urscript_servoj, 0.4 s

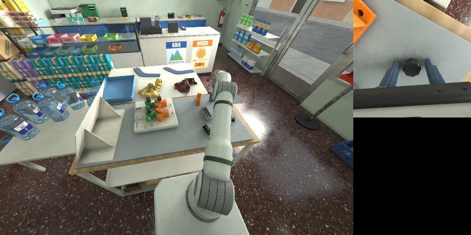R joints 25 65 46 0 68 -55, 728 -313 27, 0 0 -100, 50 -87 0, 51. Torso joints 509. Base. Camera 1 136 678, 66 -12 -74, -18 -98 0
servoj([0.4372, 1.1423, 0.8053, -0.0033, 1.1949, -0.9596])
rq_move(138)
set_torso([0.509])
set_base([0.000, 0.000, 0.0000])

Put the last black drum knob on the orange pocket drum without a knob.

servoj([0.4371, 1.1422, 0.8037, -0.0034, 1.1970, -0.9593])
rq_move(216)
set_base([0.000, 0.000, 0.0005])
